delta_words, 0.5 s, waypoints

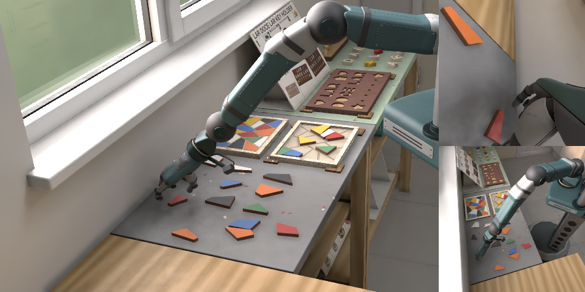R -184 836 1438, -19 90 40, -91 -1 -42, 45, tips 15 5 122, 15 87 121, 6 44 75. Base. Camera 866, -4 44 90, 100 8 0

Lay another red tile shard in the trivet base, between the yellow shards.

R left 1 down 3 tipnear 15 cw 18 tipright 4 close 22t501513485i501486487m500500500 B500500500
